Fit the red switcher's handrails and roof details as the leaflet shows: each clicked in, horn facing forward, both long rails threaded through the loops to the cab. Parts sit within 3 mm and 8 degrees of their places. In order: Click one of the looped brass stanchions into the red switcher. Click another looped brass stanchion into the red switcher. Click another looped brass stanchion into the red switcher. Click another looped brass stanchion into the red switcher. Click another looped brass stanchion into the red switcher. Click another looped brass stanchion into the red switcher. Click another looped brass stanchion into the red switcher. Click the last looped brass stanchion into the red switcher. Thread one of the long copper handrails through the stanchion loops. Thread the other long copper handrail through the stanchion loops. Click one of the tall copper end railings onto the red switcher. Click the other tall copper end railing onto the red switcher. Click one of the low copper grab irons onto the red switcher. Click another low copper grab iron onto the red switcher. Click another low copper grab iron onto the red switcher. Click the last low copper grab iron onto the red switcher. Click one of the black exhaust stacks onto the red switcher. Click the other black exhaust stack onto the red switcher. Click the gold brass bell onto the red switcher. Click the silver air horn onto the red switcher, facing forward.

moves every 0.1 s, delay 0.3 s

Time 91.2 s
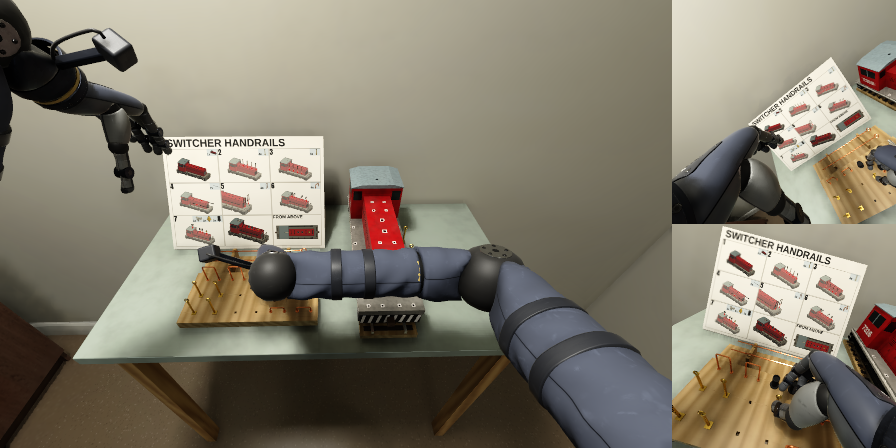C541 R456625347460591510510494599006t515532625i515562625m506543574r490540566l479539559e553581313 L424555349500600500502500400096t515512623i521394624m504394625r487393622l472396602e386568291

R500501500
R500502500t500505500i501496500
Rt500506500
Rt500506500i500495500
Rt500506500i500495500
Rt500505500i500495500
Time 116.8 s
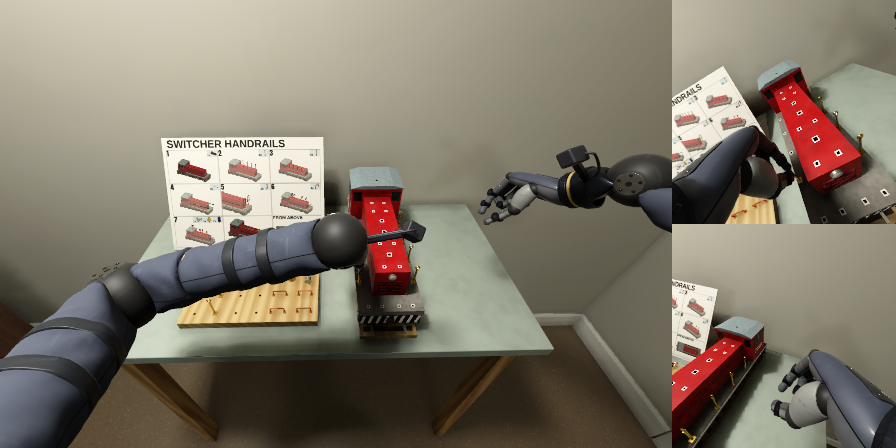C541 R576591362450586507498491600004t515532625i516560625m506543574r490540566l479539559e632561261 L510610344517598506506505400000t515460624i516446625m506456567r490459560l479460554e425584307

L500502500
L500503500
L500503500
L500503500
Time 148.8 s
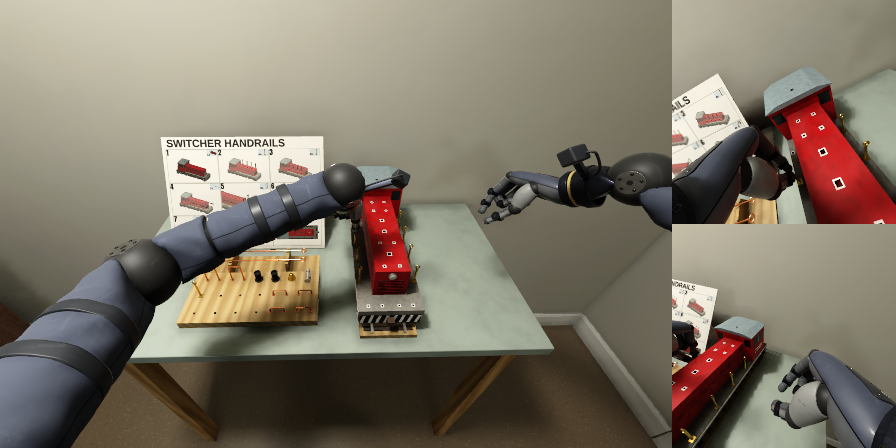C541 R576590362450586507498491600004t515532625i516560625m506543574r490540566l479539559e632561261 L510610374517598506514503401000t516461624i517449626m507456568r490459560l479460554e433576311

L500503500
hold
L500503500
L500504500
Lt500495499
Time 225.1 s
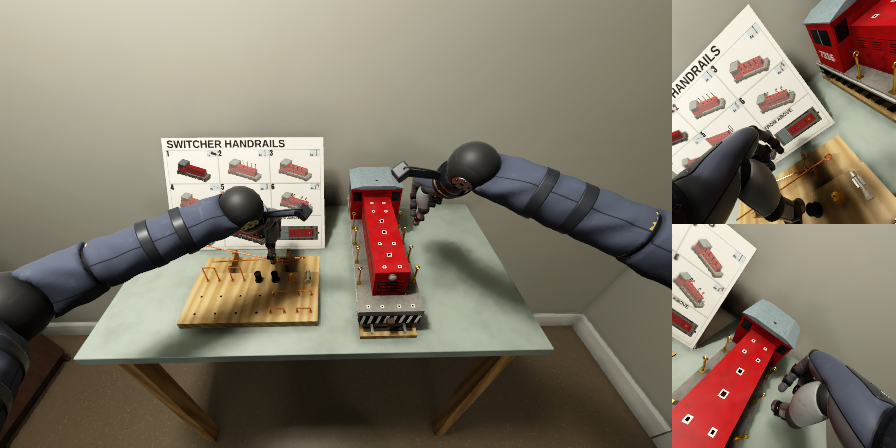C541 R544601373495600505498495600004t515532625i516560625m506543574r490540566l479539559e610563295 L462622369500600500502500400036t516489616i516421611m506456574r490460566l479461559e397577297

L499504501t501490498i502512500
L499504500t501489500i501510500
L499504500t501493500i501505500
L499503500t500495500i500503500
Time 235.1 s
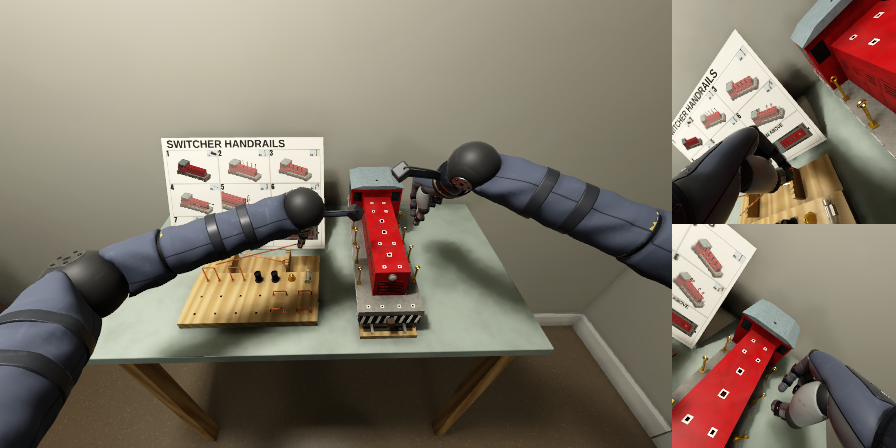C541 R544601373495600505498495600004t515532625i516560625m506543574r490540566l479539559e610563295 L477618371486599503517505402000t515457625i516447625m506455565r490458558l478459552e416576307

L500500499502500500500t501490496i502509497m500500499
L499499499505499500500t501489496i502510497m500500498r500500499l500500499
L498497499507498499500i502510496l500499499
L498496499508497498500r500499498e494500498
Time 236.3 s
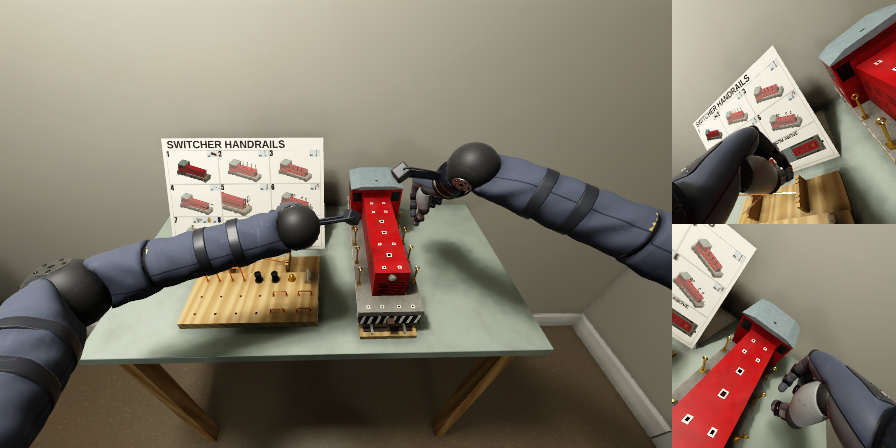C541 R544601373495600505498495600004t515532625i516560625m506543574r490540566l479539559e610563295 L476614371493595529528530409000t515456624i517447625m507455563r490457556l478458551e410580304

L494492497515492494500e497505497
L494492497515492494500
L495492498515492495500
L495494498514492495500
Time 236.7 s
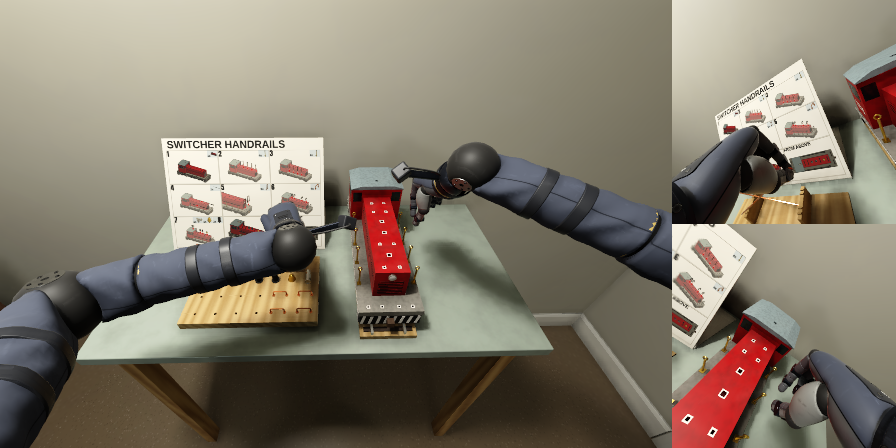C541 R544601373495600505498495600004t515532625i516560625m506543574r490540566l479539559e610563295 L474610370497587548540545421000t515456624i517447625m507455563r490457556l478458551e408583302

L496494497514491495500
L496495498514491496500
L496496498514490497500
L497496498513490497500
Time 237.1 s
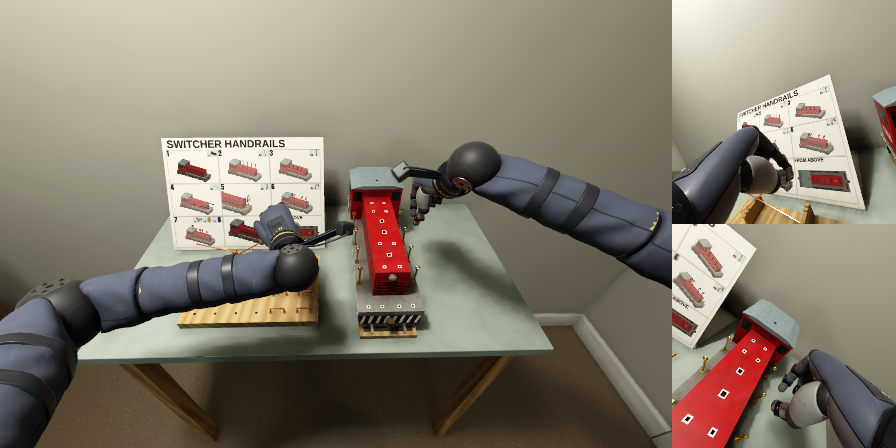C541 R544601373495600505498495600004t515532625i516560625m506543574r490540566l479539559e610563295 L471606370497575566553557438000t515456624i517447625m507455563r490457556l478458551e409587301

L498497499512491497500t501493498i500506498e513505503
L498499499512491498500t501494498i500505498r500500501
L500500499511491500500t501495499i500504499m500500502r500501502l501501501e516512500
L501501499510491500500m500500503r500501503l501501502e517518497
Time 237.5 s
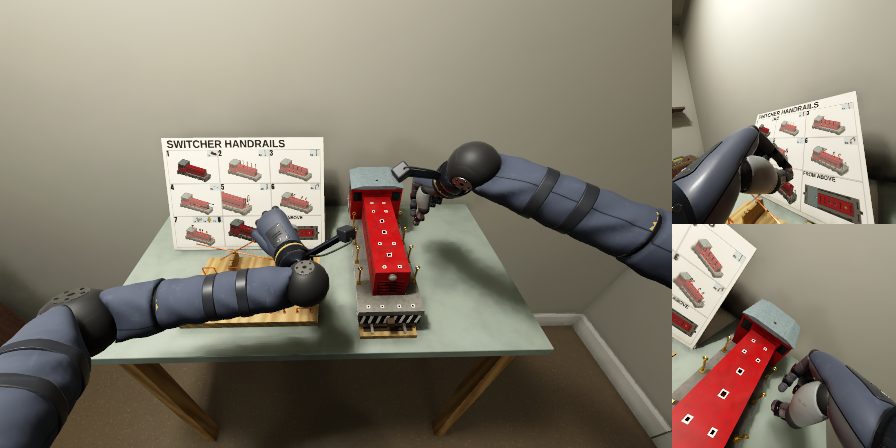C541 R544601373495600505498495600004t515532625i516560625m506543574r490540566l479539559e610563295 L469603369489559580565565461000t515456625i517447625m507455563r490457556l478458551e413590301

L501501500510492500500l501501502e517519495
L501501500509493501500m500501502r500501502l500501502e516518494
L501501500508493501500e515516494
L501502499507494501500e514514494
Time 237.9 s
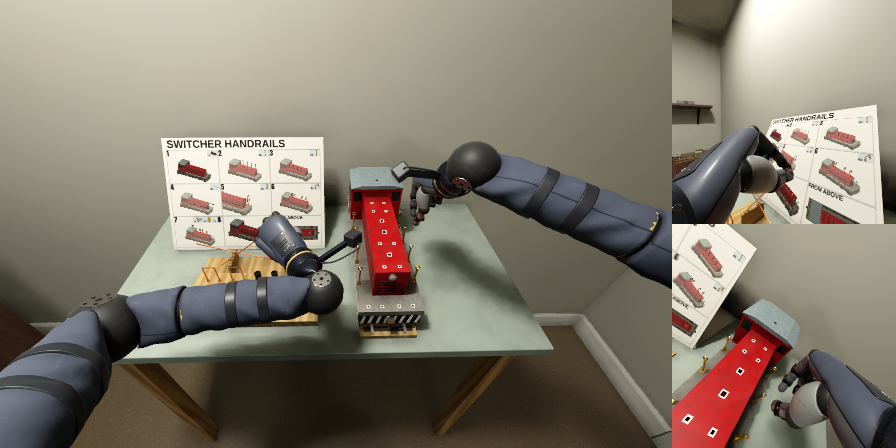C541 R544600373495600505498495600004t515532625i516560625m506543574r490540566l479539559e610563295 L469603369479546586569569480000t515457625i516446626m507456566r490458559l479459553e420596300

L501501499506495500500e512512495
L501500500505496500500e509510496
L501499500503498502500e506507496
L501497499501500503500e502504497
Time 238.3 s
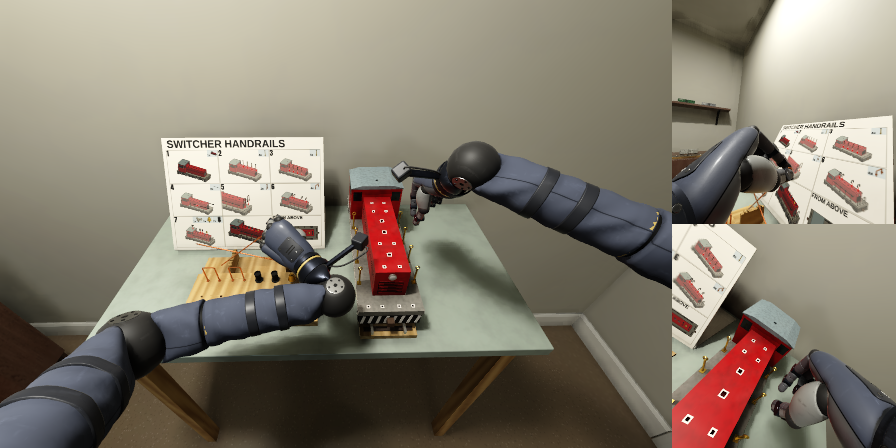C541 R544601373495600505498495600004t515532625i516560625m506543574r490540566l479539559e610563295 L469603369471536588570571494000t515457625i516446626m507457567r490459560l478460554e426603298

L500496499500500504500e500503497
L500495498500500505500e500503498
L502494498500500506500e500502499
L502494498499500506500e500502499
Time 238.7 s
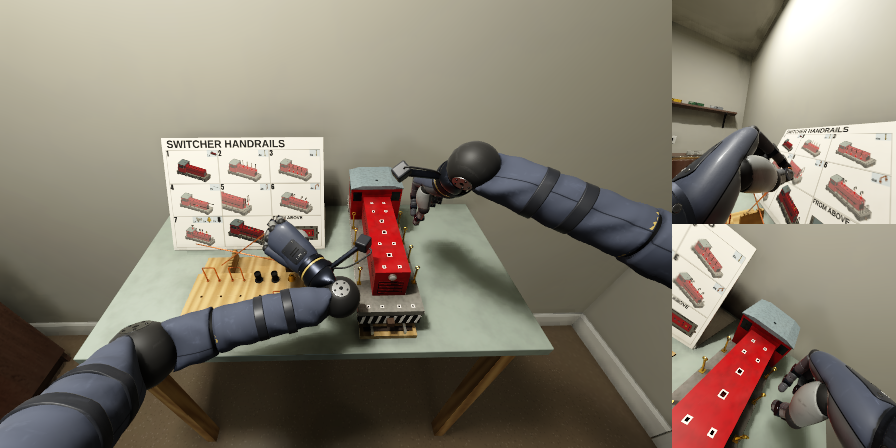C541 R544601373495600505498495600004t515532625i516560625m506543574r490540566l479539559e610563295 L469602369468533589567574497000t515457625i516446626m507457567r490459560l478460554e428605296

L502493498499500506500e500502498
L501494498500500506500e499502498
L501495499500500505500e500503497
L500496499500500503500e500504497
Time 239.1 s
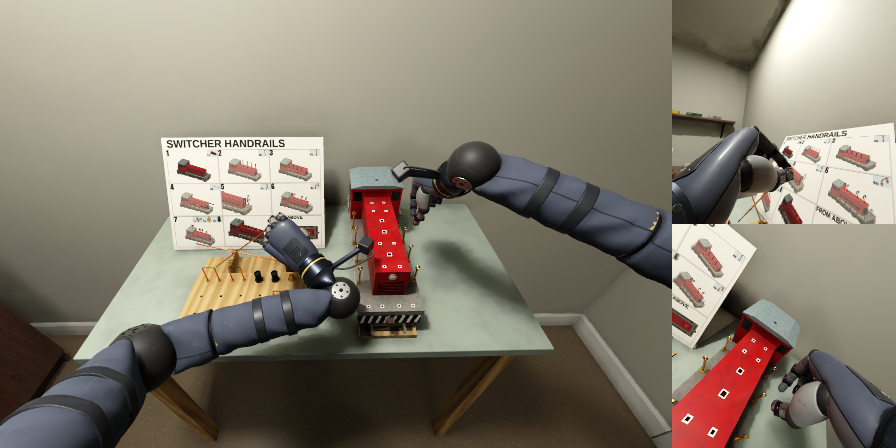C541 R544600373495600505498495600004t515532625i516560625m506543574r490540566l479539559e610563295 L470600368465531588561579496000t515457625i516446626m507457567r490459560l478460554e427606295

L500498499500500502500
L500499500
hold
hold
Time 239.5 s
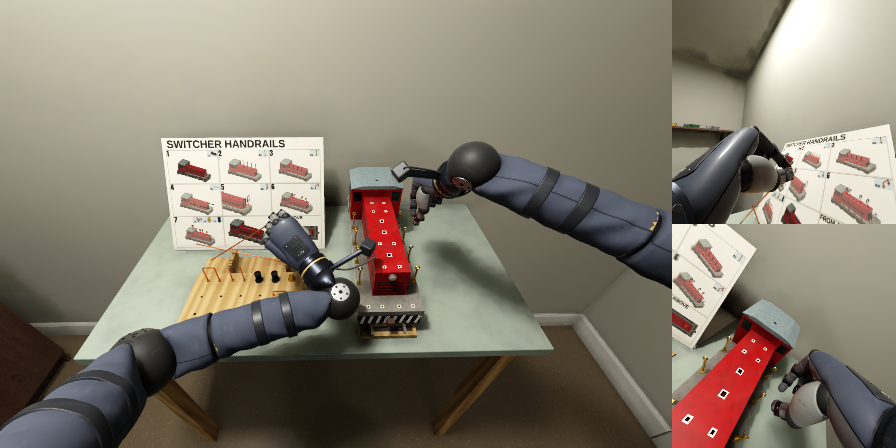C541 R544600373495600505498495600004t515532625i516560625m506543574r490540566l479539559e610563295 L470598368463529588556583496000t515457625i516446626m507457567r490459560l478460554e427607295

hold
R503500499500500501500 L502499499500501502500
R506500498500500503500 L504497498500501504500e501503497
R508500497500500504500 L505495497500501505500e502505496
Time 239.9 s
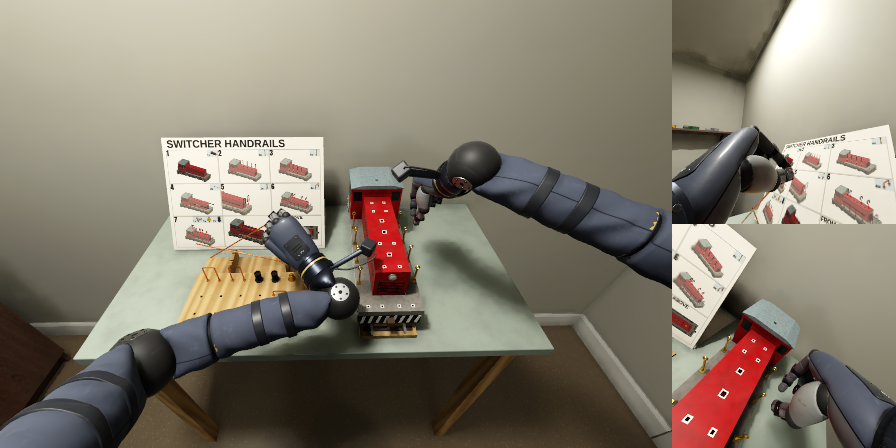C541 R544600373495600505498495600004t515532625i516560625m506543574r490540566l479539559e610563295 L470597368463529588556583496000t515457625i516446626m507457567r490459560l478460554e427607295

R510500496500499505500 L506495496500501505500e502505496
R512501495500499505500 L506495495500501506500e501504497
R513502496500500506500 L506494494500501506500e500504497
R514502495500500507500 L507494493500502506500e500504497
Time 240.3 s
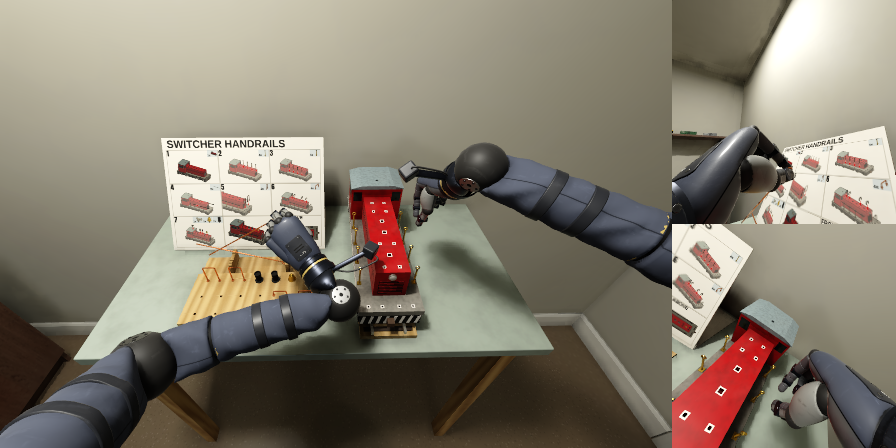C541 R547601371489599505498495600004t515532625i516560625m506543574r490540566l479539559e613564292 L472596367462527589550586495000t515457625i516446626m507457567r490459560l478460554e428609293

R515501495500500507500 L508495493501503506500e500505496
R517501494500499508500 L509495491501503506500e501507493
R518502494499499508500 L510495489501503505500e503510491
R518501494500500508500 L512495486501504505500e503512489
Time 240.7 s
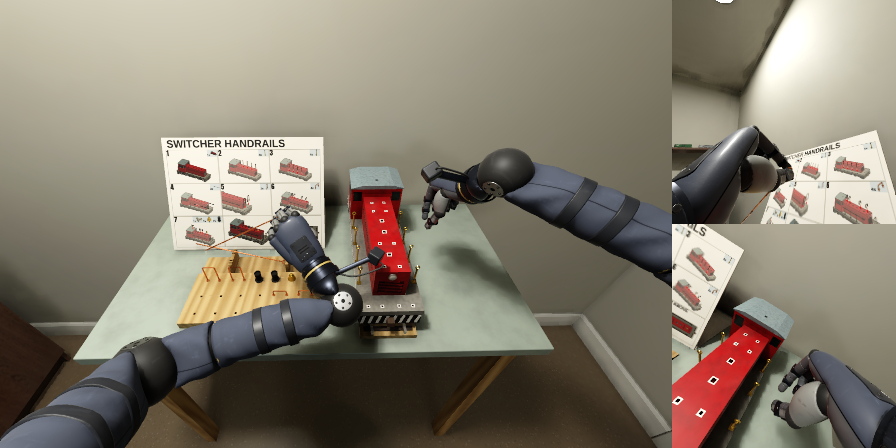C541 R552601369480598505498494600004t515532625i516560625m506543574r490540566l479539559e619565285 L475593364463523590542591494000t515457625i516446626m507457567r490459560l478460554e428610292

R518503494500500509500 L513495483501504505500e502513487
R516506493500499509500 L513495479501505505500
R515509493500499509500 L514495476501506505500
R513511493499500509500 L515495473502506505500
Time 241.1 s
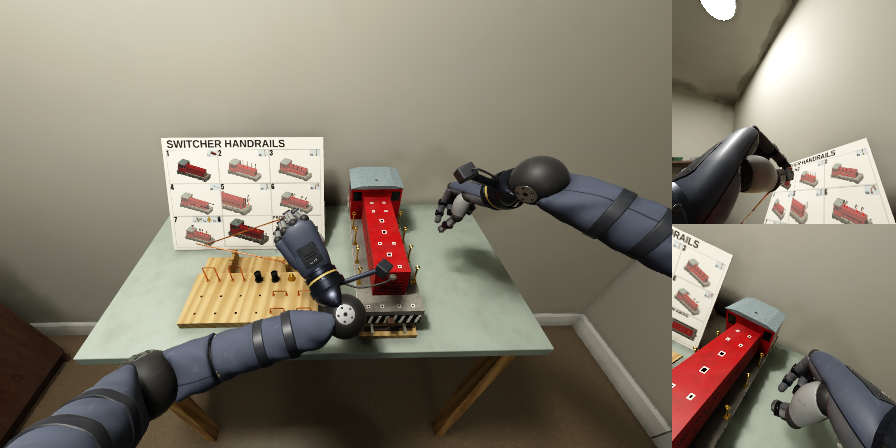C541 R560602367468595505498494600004t515532625i516560625m506543574r490540566l479539559e625565276 L481591358466519592534594493000t515457625i516446626m507457567r490459560l478460554e429615287

R513513493499500509500 L516495471502506504500
R512512493500500508500 L517495469502507503500
R512511493500500508500 L518495469502508503500t500495498i501507498
R511510493500499508500 L518496470501509504500e502511486
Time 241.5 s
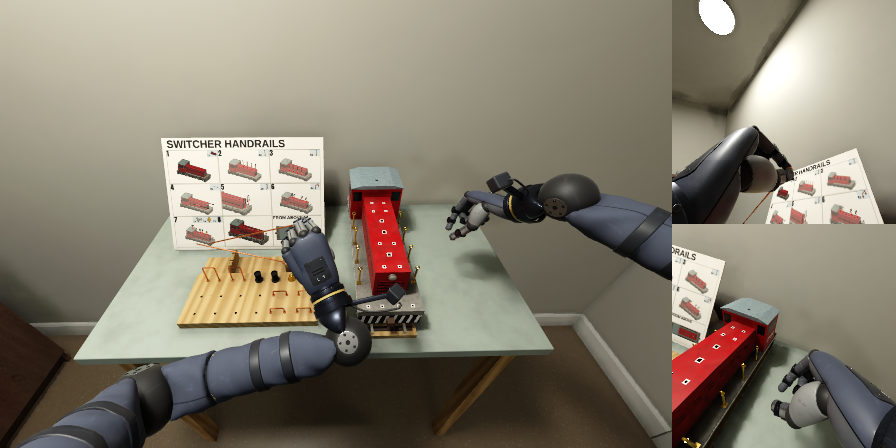C541 R564606364457590504498495600004t515532625i516560625m506543574r490540566l479539559e629566269 L486589349472516595528596492000t515457625i516446626m507457567r490459560l478460554e428618284

R510510494500499508500 L518498471501509503500t500494498
R510510494500500507500 L517499473502509502500t500493498r500500499
R509510495500500506500 L516499475502510502500t500492497i501507497m500499499r500499499l500499499
R507508495500499506500 L515500478501510502500r500499498
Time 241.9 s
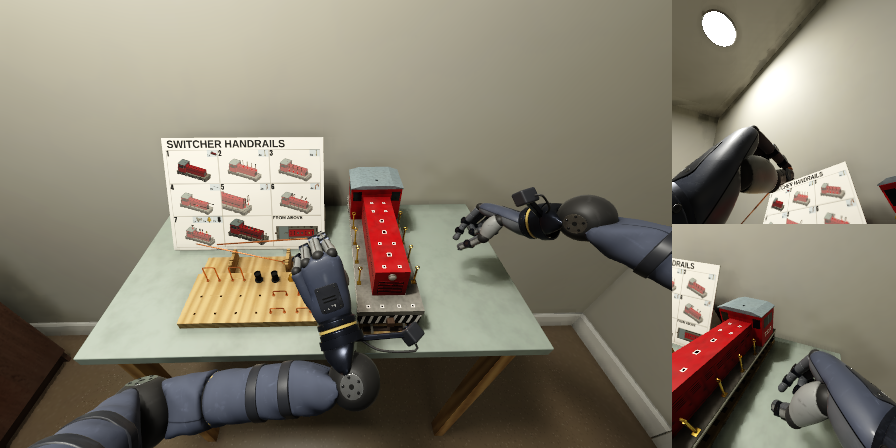C541 R569610361446584503498495600004t515532625i516560625m506543574r490540566l479539559e631567263 L495587335483513598522597491000t515457625i516447626m507457567r490459560l478460554e429622279

R506507496500499505500 L515500480500510502500m500499498l500499499
R506506496499500504500 L515500481501511502500t500495499i501505499m500500499l501500500e497499500
R504504497500500503500 L515500481501512502500m500500501r500500501e495498502
R502502499 L515500482501512501500t500495498l501501501e495498502
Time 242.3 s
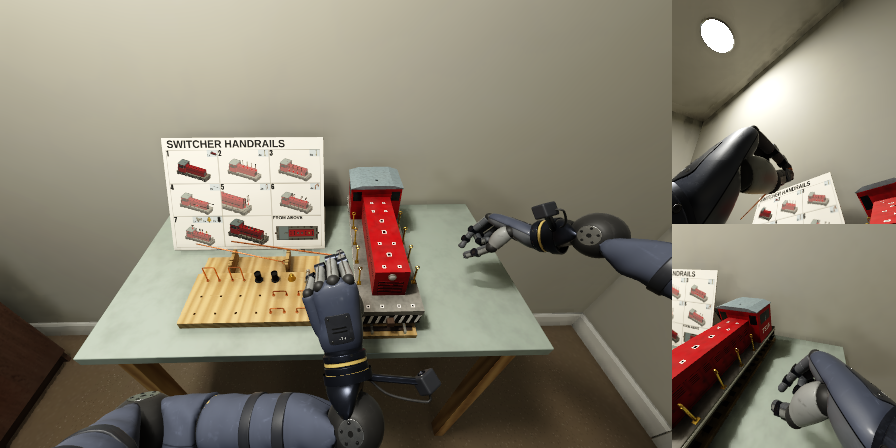C541 R572614359439579503498494600004t515532625i516560625m506543574r490540566l479539559e632568259 L502587325497511599518598490000t515457625i516447625m507456566r490458559l478459553e429623277

L515500483501513501500r500501501
L514499484501513501500
L514500485501513501500
L514500485501514501500
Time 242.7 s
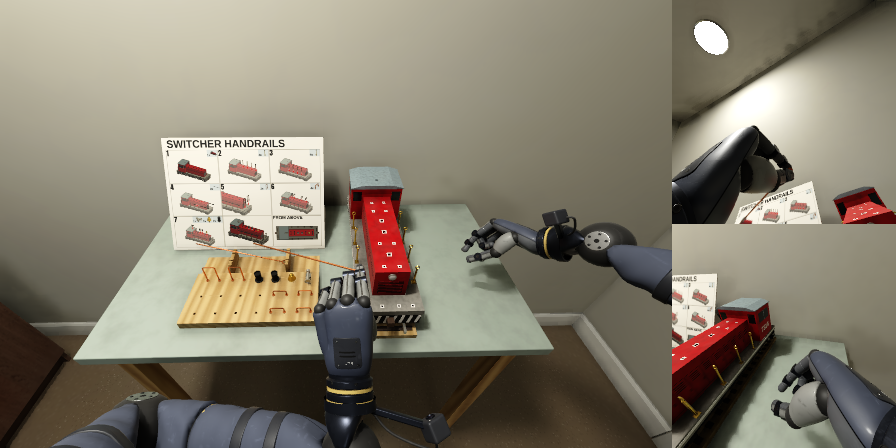C541 R574616358436577503498494600004t515532625i516560625m506543574r490540566l479539559e632568258 L510587317514510598514598488000t515457625i517447626m507455567r490458559l479459554e427622278

L514500486501514501500
L514500487500513501500
L513500487500513501500e496493507
L513500487501513500500e495492509
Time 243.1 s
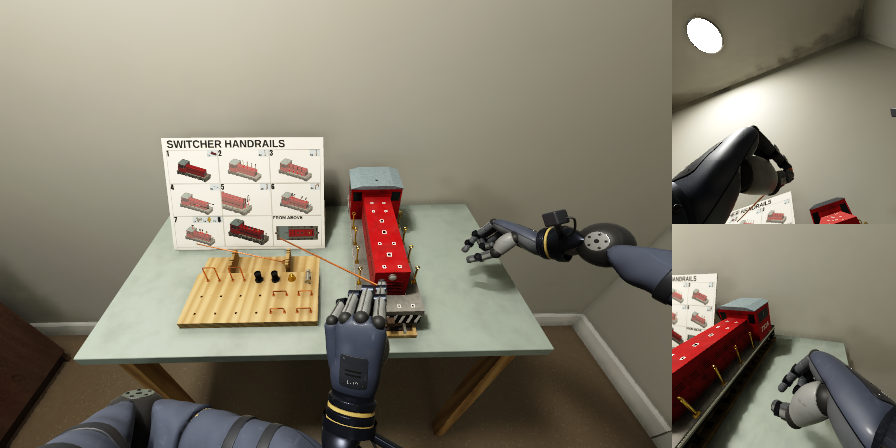C541 R574616358436577503498494600004t515532625i516560625m506543574r490540566l479539559e632568258 L518587309536509593509599487000t515458625i517447626m507455567r490459559l479460554e424621279

L512500488501513500500
L512500488500513500500
L511499489500512500500
L511500489500512500500
